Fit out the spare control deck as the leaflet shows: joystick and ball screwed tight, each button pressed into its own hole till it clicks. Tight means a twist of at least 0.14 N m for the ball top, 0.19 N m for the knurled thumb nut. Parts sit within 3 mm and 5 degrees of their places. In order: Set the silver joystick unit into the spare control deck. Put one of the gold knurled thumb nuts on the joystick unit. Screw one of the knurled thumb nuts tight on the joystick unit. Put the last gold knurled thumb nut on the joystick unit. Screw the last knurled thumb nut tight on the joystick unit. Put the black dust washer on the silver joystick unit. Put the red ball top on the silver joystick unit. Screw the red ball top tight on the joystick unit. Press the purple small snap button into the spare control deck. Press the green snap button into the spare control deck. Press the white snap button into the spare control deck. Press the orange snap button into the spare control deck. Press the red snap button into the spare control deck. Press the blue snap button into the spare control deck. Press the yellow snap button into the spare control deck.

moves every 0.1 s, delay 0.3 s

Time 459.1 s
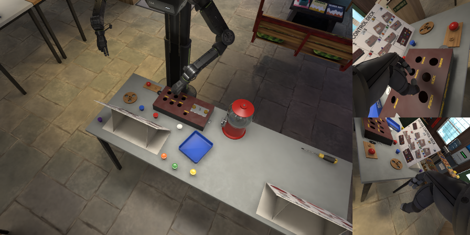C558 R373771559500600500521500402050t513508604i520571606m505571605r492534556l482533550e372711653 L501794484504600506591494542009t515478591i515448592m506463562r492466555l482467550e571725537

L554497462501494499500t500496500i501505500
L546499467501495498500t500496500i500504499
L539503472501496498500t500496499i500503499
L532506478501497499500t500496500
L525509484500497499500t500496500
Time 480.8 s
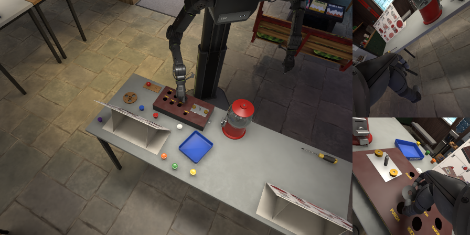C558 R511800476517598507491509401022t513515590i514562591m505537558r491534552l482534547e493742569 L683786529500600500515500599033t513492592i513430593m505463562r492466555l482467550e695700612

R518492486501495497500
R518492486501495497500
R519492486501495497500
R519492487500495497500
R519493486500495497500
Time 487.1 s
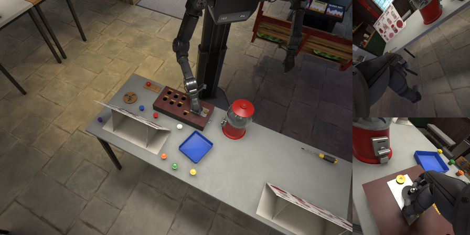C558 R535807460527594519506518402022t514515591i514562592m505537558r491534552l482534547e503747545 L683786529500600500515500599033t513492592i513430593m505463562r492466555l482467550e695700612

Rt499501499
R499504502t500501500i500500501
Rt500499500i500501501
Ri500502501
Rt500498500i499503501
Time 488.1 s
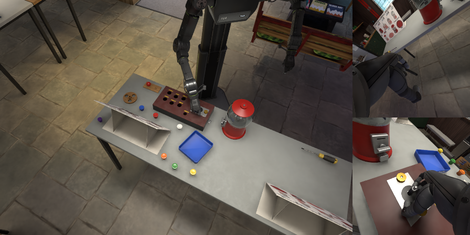C558 R535809460527595518505517402025t513512591i514562590m505537558r491534552l482534547e504747545 L683786529500600500515500599033t513492592i513430593m505463562r492466555l482467550e695700612

Rl501499502
Rr500500501l500500501
Ri498508502m500500501
Ri498509502
hold
Ri498510503
hold
Ri498510503
Ri498510503
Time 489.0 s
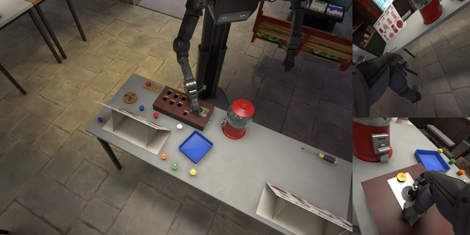C558 R535809460527595518506517402030t513510591i513567590m505537562r491534555l482533550e504747545 L683786529500600500515500599033t513492592i513430593m505463562r492466555l482467550e695700612

Ri498511503
R498501500
R498497500
R499488499i498511503
R499478499
R499467499i499504501
R497459500i501493499
R493459505500499501500i501491498
R486463511499498502500i501495501
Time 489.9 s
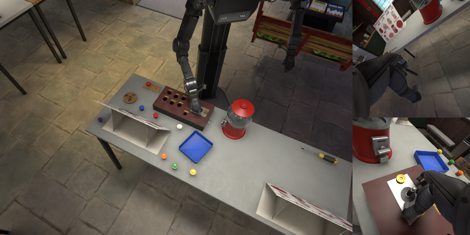C558 R535806460527595518505517402035t513510591i511578594m505537562r491534555l482533550e503747546 L683786529500600500515500599033t513492592i513430593m505463562r492466555l482467550e695700612

R475471520498497502500t500502500i501497501m500500498r500500499l500500499
R464479528498496503500t500500501i500498500m500499500r500500501l501500500
R455486535497496503500t500501500i500497498m500500499r500500499l500500499
R450493541497495504500t500499500i500501500m500500501r500500501l500500501
R446497544497495504500t500498500i500501499
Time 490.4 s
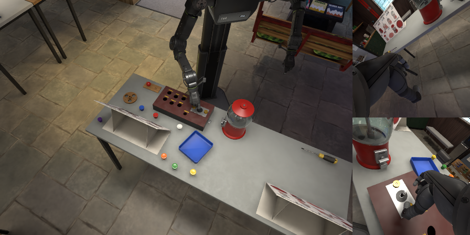C558 R532792462525595518506517402031t513510591i513571594m505537562r491534555l482533550e498745549 L683786529500600500515500599033t513492592i513430593m505463562r492466555l482467550e695700612

R444500545497495504500
R443501545496495504500
R442502544496495505500i500501500e474468546
R442501544496495505500
R441501544496495505500t500499501i500501501
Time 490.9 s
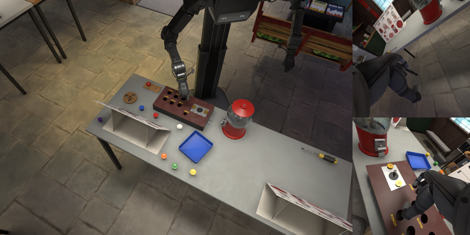C558 R513788476520597515511513401031t513509592i513570592m505537562r491534556l482533550e484737565 L683786529500600500515500599033t513492592i513430593m505463562r492466555l482467550e695700612

R440500544496495505500i500501501
R439500545496496504500t500498501i500501501
R439500545496496504500e489465533
R438501545496496505500t500499500e503479532
R439501544496496505500e518497531
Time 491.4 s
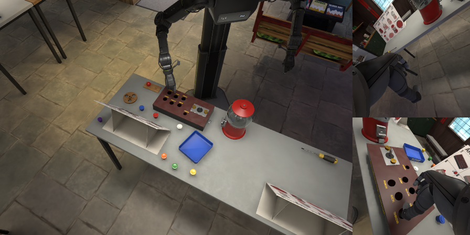C558 R490789493513599510517508402033t513508592i513571593m505537562r491534556l482533550e474724581 L683786529500600500515500599033t513492592i513430593m505463562r492466555l482467550e695700612

R440502546496496505500e528510527
R442505547496496504500e525511521
R445509547496495504500e518508514
R450518541496496504500
R458527534496496504500
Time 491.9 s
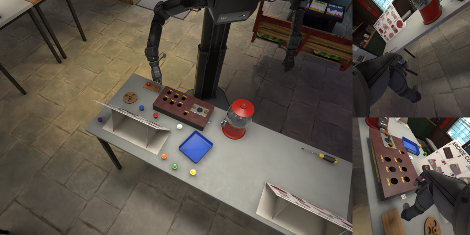C558 R466789509507600505522503403035t513507593i513572593m505537562r491534556l482533550e475716594 L682786529500600500515500599033t513492592i513430593m505463562r492466555l482467550e695700612

R469533523497497503500
R480534515498497503500
R490530507
R496523504499498502500
R499515501
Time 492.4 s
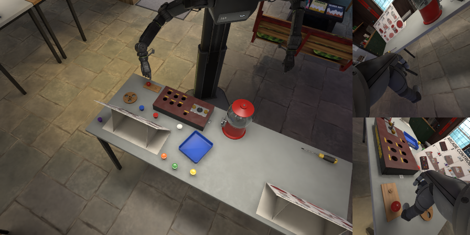C558 R447796524503600500528499404035t513507593i513572593m505537562r491534556l482533550e480721596 L682786529500600500515500599033t513492592i513430593m505463562r492466555l482467550e695700612

R499509501
hold
hold
hold
hold
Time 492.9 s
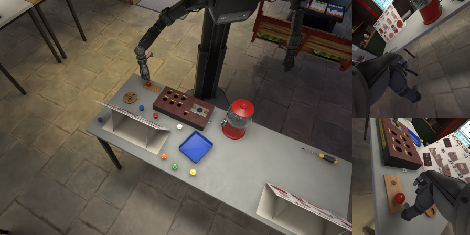C558 R445804526501600498530498405035t513507593i513572593m505537562r491534556l482533550e482725591 L683786529500600500515500599033t513492592i513430593m505463562r492466555l482467550e695700612

hold
hold
R501500499
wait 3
R500500499
hold
hold
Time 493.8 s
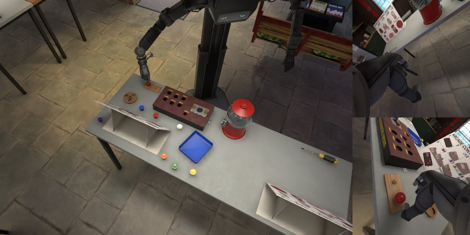C558 R445805525501600498530498405035t513507593i513572593m505537562r491534556l482533550e482726591 L683786529500600500515500599033t513492592i513430593m505463562r492466555l482467550e695700612

Rt500500501i500501502m500500501
Rt501497506i501505507m500501510
Rt501492510i503511511m499510528
Rt500486509i505513508m499535539
Rt500486505i506508504m500546532
Rm501541514
Rt500496500i503503500m501524502
hold
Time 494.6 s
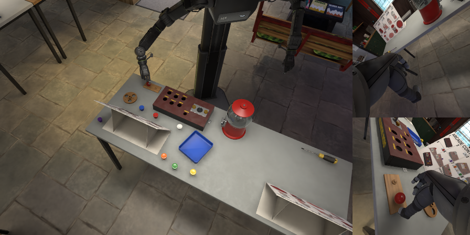C558 R445805525501600498530498405063t513496603i516585604m504556599r491534556l482533550e482726591 L683786529500600500515500599033t513492592i513430593m505463562r492466555l482467550e695700612

hold
R500501500t499505501i500491501m500494499
R500502499t499511501i500488501m500488500
R500504499t500515501i500488500m500488500
R500506499t500512500i500491500m500489500
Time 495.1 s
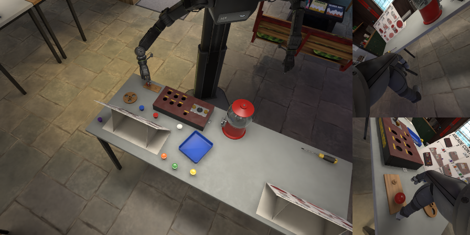C558 R445805525501600498530498405081t513490603i520589604m505589606r491534556l482533550e482726591 L683786529500600500515500599033t513492592i513430593m505463562r492466555l482467550e695700612

R500507499t500504500i500498500m500498500r500500499
R500508499t500501500i500498500m500499500
R500513499t500503500m500499500
R500518499t500508500i500497500m500496500l500500499
R500521499t500501500i500498500m500498500r500500501l501500500
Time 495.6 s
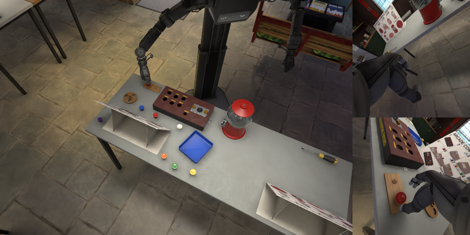C558 R445807525501600498530498405057t513505605i520574605m505575605r491534555l482533550e482727590 L683786529500600500515500599033t513492592i513430593m505463562r492466555l482467550e695700612

R500521499t500502500i500498500m500499500
R499518499t500498500i500499500m500499500
R499514499t500502500i500497500m500497500
R500509500t500504500i500495500m500495500
R500506500i500495500m500495500
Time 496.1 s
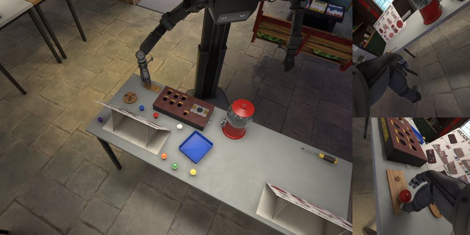C558 R445814525501600498530498405051t513509605i520571605m505573605r492534556l483533550e483730585 L683786529500600500515500599033t513492592i513430593m505463562r492466555l482467550e695700612

Rt500504500i500495500m500495500
Rt500504500i500495500m501495500
R500501500t500504500i500495500m501495500
Rt500504500i500495500m500495500
Rt500504500i500495500m500495500
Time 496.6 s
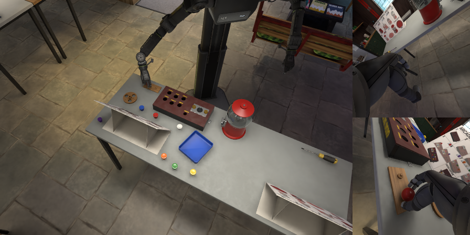C558 R445817525501600498530498405040t513513605i520565605m505566605r492534556l483533550e483732582 L683786529500600500515500599033t513492592i513430593m505463562r492466555l482467550e695700612

Rt500504500i500495500m500495500
Rt500499500i499500500m500495500
Rt500502500i500499500m500499500
Rt500507499i500497499m500498499r500500499l500500499
Rt501513497i500494498m500497498r500500497l500500498
Rt501511498i499495499
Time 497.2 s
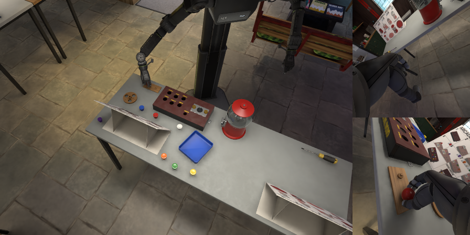C558 R445817525501600498530498405031t513515605i520560606m505558606r492534556l483533550e483732582 L683786529500600500515500599033t513492592i513430593m505463562r492466555l482467550e695700612

R500497500i499495499m500495498l500500498
R500493500i499494499r500500498l501500498
R500488500r500500498
R500483500t501510498r500500498l501500498
R504476496r500500498l500500498
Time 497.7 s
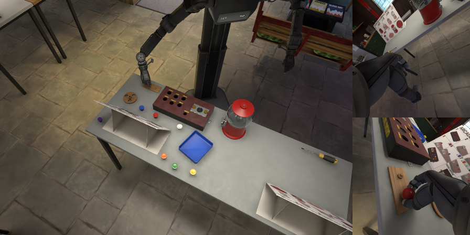C558 R445817525501600498530498405028t513518604i520559605m505559605r492534553l482533548e483732582 L683786529500600500515500599033t513492592i513430593m505463562r492466555l482467550e695700612

R511471491t501511498r500500498
R524471481i499494499r500500498l500500498
R536473472t501512498i499493499m500494499r500501498
R549477464t501513497l500501499e502492513
R557481459l500501499
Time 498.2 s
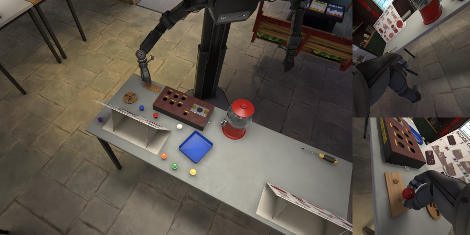C558 R446809523500600498530498405028t513518605i520559605m506558605r492533550l482533545e483729587 L682786529500600500515500599033t513492592i513430593m505463562r492466555l482467550e695700612

R561482457r500501499
R562483456l500501499
R562484455
R562485454
R562486454r499501499e519526480
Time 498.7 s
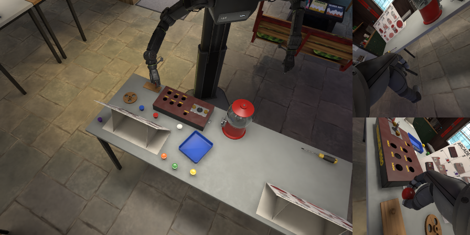C558 R465801510500600499530499405028t513518604i520559606m506558606r492535548l482534543e483726592 L683786529500600500515500599033t513492592i513430593m505463562r492466555l482467550e695700612

R561486455
R561486456
R561485456
R562485456
R562485455
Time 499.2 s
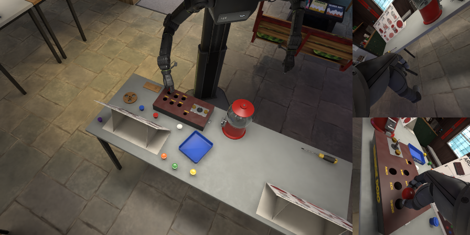C558 R489796493500600498530498405028t513518604i520559606m506558606r491536547l482535543e488733587 L683786529500600500515500599033t513492592i513430593m505463562r492466555l482467550e695700612

R562485454
R561485454e538524456
R558487456e530518455
R554490460e522512457
R546495466e516507462
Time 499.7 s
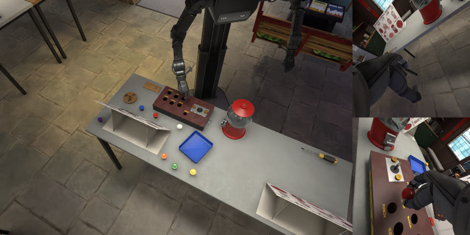C558 R513790476500600498530498405028t513518604i520559606m506558606r491536547l482535543e499744574 L683786529500600500515500599033t513492592i513430593m505463562r492466555l482467550e695700612

R537500472e511504468
R526505480e505502477
R516508487e499500484
R508508494e497499492
R503506498
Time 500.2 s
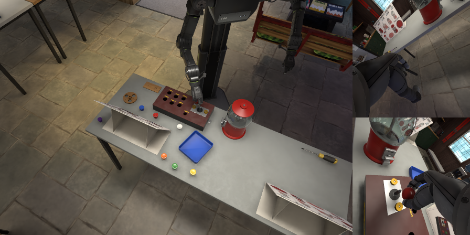C558 R532788462500600498530498405028t513518604i520559606m506558606r491536547l482535543e509749558 L683786529500600500515500599033t513492592i513430593m505463562r492466555l482467550e695700612

hold
hold
hold
hold
hold
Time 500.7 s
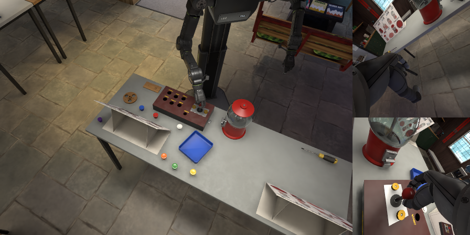C558 R536791459500600498530498405028t513518604i520559606m506558606r491536547l482535543e509749554 L683786529500600500515500599033t513492592i513430593m505463562r492466555l482467550e695700612

hold
R498500502
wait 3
R499499501
hold
hold
R499501501
R499502500t502512498i498492498m500494498r500501500
hold
R499502500
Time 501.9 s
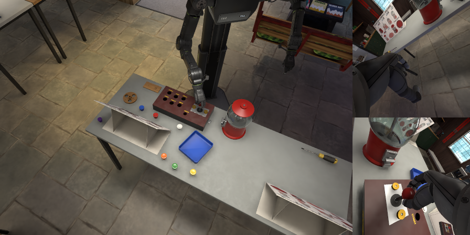C558 R536791460500600498530498405028t513518604i520559606m506558606r491536547l482535543e509749554 L683786529500600500515500599033t513492592i513430593m505463562r492466555l482467550e695700612

hold
hold
hold
hold
hold
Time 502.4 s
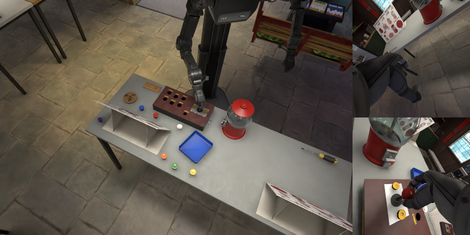C558 R536792459500600498530498405028t514518605i520558605m506558605r491536547l482535543e509749554 L683786529500600500515500599033t513492592i513430593m505463562r492466555l482467550e695700612

R499500500
hold
R499501500t500513497i499493498
R499502500
R499503501
R499503501
R499503501
R499503501
hold
R499502501
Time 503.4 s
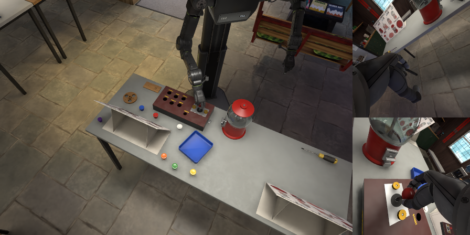C558 R536793459501600498530498405028t513518605i520558605m506558605r491536547l482535543e509749554 L683786529500600500515500599033t513492592i513430593m505463562r492466555l482467550e695700612

hold
hold
hold
Rt500510498i500495499m500496498
Rt500503500i500498500m500499500
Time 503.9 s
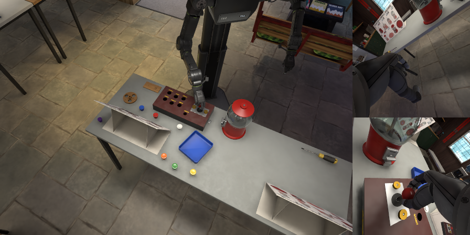C558 R536794459500600498530498405028t513518605i520558605m506558605r491536547l482535543e509749554 L683786529500600500515500599033t513492592i513430593m505463562r492466555l482467550e695700612

Rt500499500i500501500m500501500
Rt500499500i499501500m500501500
Rt500499500i499502500m500502500
Rt500498500i500502500m500503500
Rt500495500i500506500m500507500r500499501l500500501
Rr500500503l501498502
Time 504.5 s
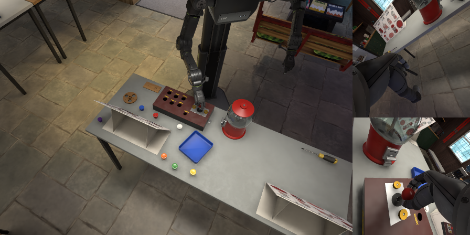C558 R536794459500600498530498405032t513516605i520560605m506560605r491536547l482535543e509749554 L683786529500600500515500599033t513492592i513430593m505463562r492466555l482467550e695700612

Rt500498500r500499504l500498504
Rr500497504l500499503
R499500500500497500500r500498504l500500502
R500500500503481502500r500499504l501500501
R501500500506462503500t500501500m500499500l501500501
R500499500507446505500l500500501
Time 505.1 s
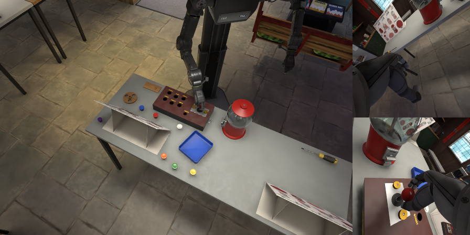C558 R535794459500600498530498405042t513512605i520566605m506567605r491535551l482533546e509749554 L683786529500600500515500599033t513492592i513430593m505463562r492466555l482467550e695700612

R499500500508438506500t500502500i500499500l500500503e457473446
R498499501507434508500t499501500r500500501l500500501
R500498501506433508500t500501500m500499500l501500502e477469440
R501498502504432509500e479461437
R500498502503433510500e482455435
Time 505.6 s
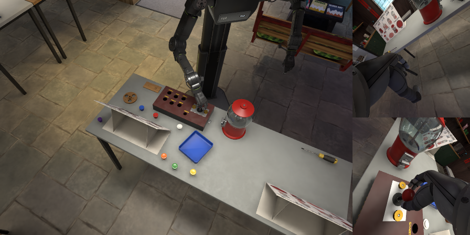C558 R536794459495600503569506428041t513513605i520566605m506566605r491534555l482533548e496743542 L683786529500600500515500599033t513492592i513430593m505463562r492466555l482467550e695700612

R498499503501433511500e488453438
R496499504499434511500i500499500m500499500e494454443
R495499504497434510500t498502499m499500500e499455449
R494499504496434510500m500499500e503458456
R494499504494433509500m500501500e505462463
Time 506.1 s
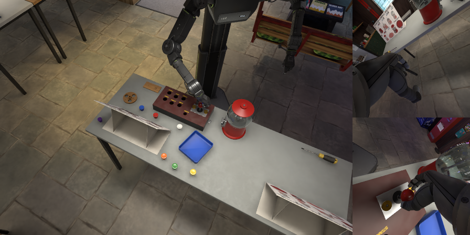C558 R537794459480598496598520508041t514512605i520565606m506565605r491534556l482533550e489729519 L683786529500600500515500599033t513492592i513430593m505463562r492466555l482467550e695700612

R495499505493437507500t500503500i500497500m500497500e505466469
R495499504495455505500t500504500i500495500m500495500e504475478
R496500502498480503500
R499500500499516501500t501500500i500499500m500499500
R501500499500546500500t501505499i500497499m500498499r500500499l500500499
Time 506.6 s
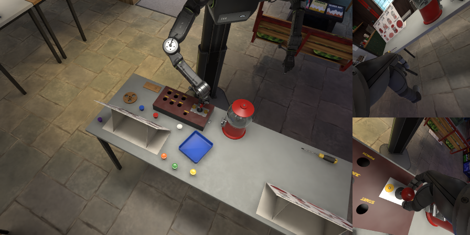C558 R536794460481594471554535577037t512514604i520564606m505564605r491534556l482533550e489714503 L683786529500600500515500599033t513492592i513430593m505463562r492466555l482467550e695700612

R502499498500566500500t501511498i500495498m500495498r500500497l500500498
R503499497500576500500t501515497i499493498m500493497
R502499496500579499500t501513498m500493498l501500498
R502499496500581499500i499493499m500492498r500500498l501500498e487501511
R501498495499581499500t501512497r500500498
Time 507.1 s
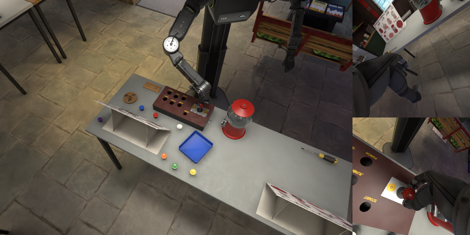C558 R536794460474593473565538566029t513519604i520560605m505560605r492534555l482533549e488711501 L683786529500600500515500599033t513492592i513430593m505463562r492466555l482467550e695700612

R499499495499582499500m499493498r500500498l500500498
R498499495499581499500t500510498i499494499m499494499r500500498l500500498
R497499496499581498500t500509498i499495499m499495498r500500498
R496499497499582499500t500508498i499496499r500500498l500500498
R496499497499582499500t500507499m500497499r500501498l500501498
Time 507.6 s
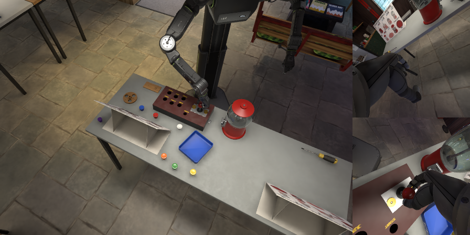C558 R536794459463592510589539476028t513519604i520559605m506560605r492533552l483533546e484712506 L683786529500600500515500599033t513492592i513430593m505463562r492466555l482467550e695700612

R495499498499582499500t500506499i499497499l500501499
R495498499499582500500t500508498i500496499e505514509
R494499500499582500500r500501499l500501499e508515507
R494499501499578500500t500507499i500497500e509510501
R496499501499555500500t500502500i499499500m500499500l501500500e507504498
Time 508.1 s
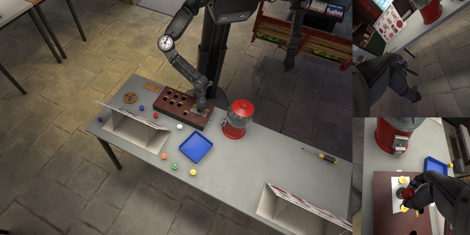C558 R536794459491592537522538410029t513518604i520559605m505560605r492534548l482534543e482716511 L683786529500600500515500599033t513492592i513430593m505463562r492466555l482467550e695700612

R498499500499526501500t501499500i499501500m500501500r500499501l500499501e503499496
R500499500500487501500t501499500i499502500m500502500
R502500499500455500500t501499500i500503500m500502500
R503500500500434500500t501498500i500503500m500503500
R503499500500424500500i500503500
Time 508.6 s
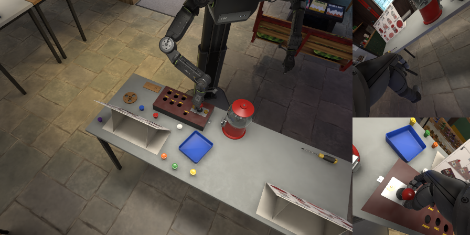C558 R535794459522593530445537425031t511516604i520559605m505560605r492535548l482534543e484720512 L683786529500600500515500599033t513492592i513430593m505463562r492466555l482467550e695700612

R504499502500420500500t500498500m500502500e494482490
R504499502500419500500t500499500r500500501l500500501
R503499503499419500500i500501500m500501500r500499502l501499503
R503499503499418499500t500501500r500501504
R502499504500418499500r500500504
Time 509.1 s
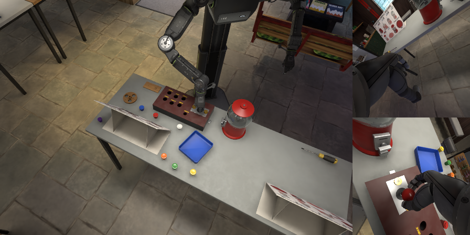C558 R536794459495593538511538408037t513514604i519563605m505563605r492534549l482534544e482715510 L683786529500600500515500599033t513492592i513430593m505463562r492466555l482467550e695700612

R501499505500418499500r500500502l500500503
R501499506500419499500r500500502
R500499506500419499500
R499499505500419499500r500500502l500500501
R498500505501418500500l500500501e515496486
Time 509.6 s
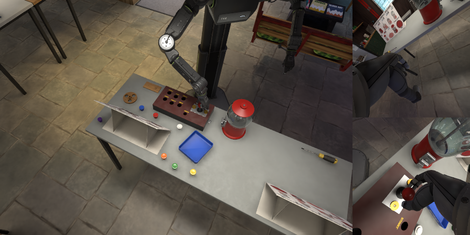C558 R536794459464592513586538466038t513514604i519564605m505564605r492533553l482533547e483711505 L683786529500600500515500599033t513492592i513430593m505463562r492466555l482467550e695700612

R497500505501418500500e515495486
R497499504501422500500
R498499503501442500500
R498499502
hold
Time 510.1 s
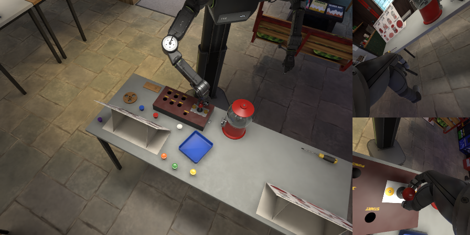C558 R536794460471593475571538560037t513514604i519564605m505564605r492533555l482533550e488710501 L683786529500600500515500599033t513492592i513430593m505463562r492466555l482467550e695700612

hold
hold
hold
R499500501500502500500t500503500i500498500m500497500
R500500500500508500500t500505500i500495500m500495500
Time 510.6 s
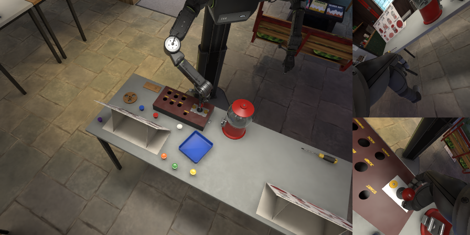C558 R536794460487593465533537587037t513514604i519564605m505564605r492533555l482533550e490709499 L683786529500600500515500599033t513492592i513430593m505463562r492466555l482467550e695700612

R501500500499528500500t500502500i500498500m500498500
R502500498499550500500t500505499i500498499m500498499
R502499498500568500500t501510498i500497499m500496498r500500498l500500498
R502499497500576499500t501515497i500494499m500494498l501500498e488501510
R501499497500580499500t502513497r500500497
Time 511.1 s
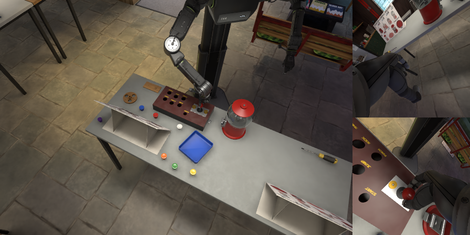C558 R536794460482593467545538581032t513517604i520561605m505561605r492533555l482533550e490709499 L683786529500600500515500599033t513492592i513430593m505463562r492466555l482467550e695700612

R500499496499581499500t503514497i499493499m500494499l501501498
R500499496499582499500i499492498m500493498r500500498
R499499496499581499500r500500498l500500498
R499499496499581499500t503512497r500500498l500500498
R498499497499581499500i499493499m499494499r500500498
